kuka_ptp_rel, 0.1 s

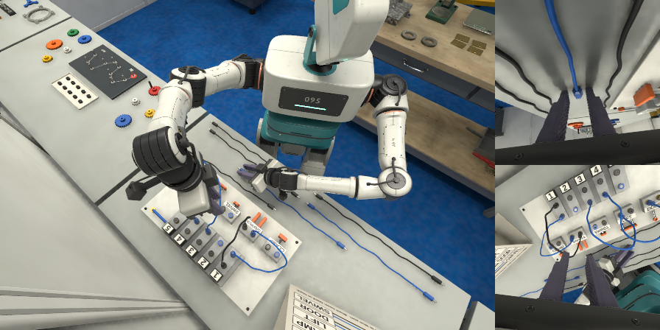R joints 121 20 -96 37 -61 116 89, 544 -205 1206, -9 20 -98, -90 -44 0, 28. L joints 78 8 -104 97 -66 35 -50, 264 -200 867, -38 -67 -64, 87 -49 0, 28. Torso joints 351. Base. Camera 737 -93 1767, -48 -9 -87, -19 98 0

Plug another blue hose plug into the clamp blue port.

L: GRIP(0.5)
